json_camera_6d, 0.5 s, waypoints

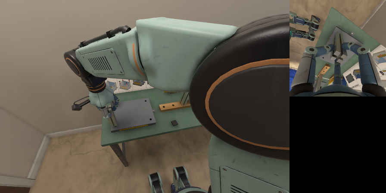R -162 67 489, 1 66 75, -22 -73 65, 26, tips 0 -17 144, 19 9 146, -21 11 145. Base. Head -12 48. Camera 574, 0 -67 -74
{"arm": {"position": [-0.162, 0.067, 0.489], "rotation": [-0.975, 0.173, -0.140, -0.222, -0.728, 0.649], "gripper": 0.026, "thumb": [0.000, -0.017, 0.144], "index": [0.019, 0.009, 0.146], "middle": [-0.021, 0.011, 0.145]}, "base": [0.000, 0.000, 0.000], "head": [-0.208, 0.838]}

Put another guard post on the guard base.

{"arm": {"position": [-0.162, 0.069, 0.488], "rotation": [-0.977, 0.169, -0.131, -0.214, -0.740, 0.638], "gripper": 0.010, "thumb": [0.000, -0.010, 0.141], "index": [-0.005, 0.003, 0.134], "middle": [0.003, 0.004, 0.134]}, "base": [0.000, 0.000, 0.000], "head": [-0.205, 0.838]}
